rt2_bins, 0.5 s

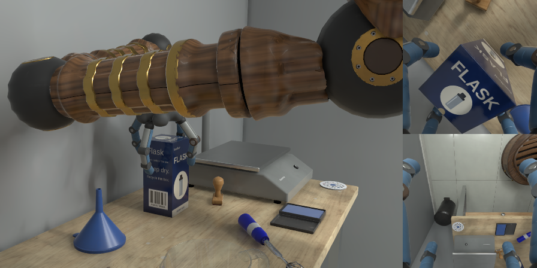R 524 -489 429, 0 0 -100, 0 100 0, 195, tips 0 -110 179, 109 0 179, 0 109 179, -109 0 179. L 790 313 157, 25 -15 -96, -68 -73 -7, 134, tips 0 77 179, 77 0 179, 0 -76 179, -76 0 179. Camera -282 546 422, 94 -29 -19, -29 -96 2

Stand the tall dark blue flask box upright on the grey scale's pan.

0 128 128 128 128 128 128 0 128 128 128 128 128 128 128 128 128 128 128 128 128 127 125 128 128 128 92 128 125 128 124 128 128 128 132 128 132 128 128
